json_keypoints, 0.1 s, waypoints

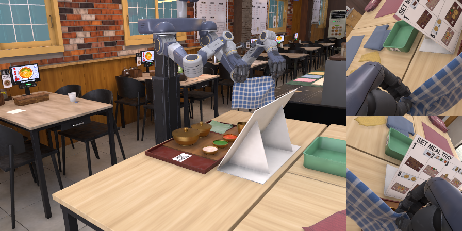R 469 -60 268, 1 0 -100, 93 -36 0, 0, tips 16 42 122, 23 54 125, 4 51 124, -13 47 122, -27 49 109. L 568 121 269, 0 0 -100, -80 60 0, 0, tips 15 -45 122, 22 -56 127, 4 -52 125, -13 -47 122, -28 -49 109. Base. Camera 1225 -1452 547, -64 72 -28, 75 66 -4
{"right": {"points": [467.9, -60.4, 387.7, 459.2, -56.7, 267.7, 477.8, -63.9, 267.8], "thumb": [15.8, 42.3, 122.5], "index": [22.6, 54.1, 125.5], "middle": [3.8, 51.0, 123.8], "ring": [-12.5, 47.3, 121.6], "little": [-27.2, 49.3, 109.3]}, "left": {"points": [567.6, 121.0, 388.8, 559.8, 127.1, 268.8, 575.8, 115.0, 268.8], "thumb": [15.5, -45.4, 122.3], "index": [22.1, -55.7, 126.8], "middle": [4.3, -52.4, 125.3], "ring": [-12.7, -46.9, 121.7], "little": [-27.7, -49.0, 109.2]}, "base": [0.0, 0.0, 0.000]}

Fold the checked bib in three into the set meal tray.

{"right": {"points": [457.4, -66.2, 389.5, 447.8, -61.9, 269.6, 466.2, -69.6, 269.5], "thumb": [18.5, 63.6, 112.0], "index": [19.7, 39.4, 118.9], "middle": [4.4, 46.6, 121.3], "ring": [-12.5, 47.8, 121.6], "little": [-27.1, 49.3, 109.3]}, "left": {"points": [563.8, 118.3, 391.6, 556.1, 124.6, 271.6, 571.6, 112.0, 271.6], "thumb": [18.2, -66.6, 111.9], "index": [20.0, -37.3, 118.2], "middle": [4.1, -45.5, 121.4], "ring": [-12.7, -47.8, 121.7], "little": [-27.5, -50.0, 109.2]}, "base": [0.0, 0.1, 0.000]}
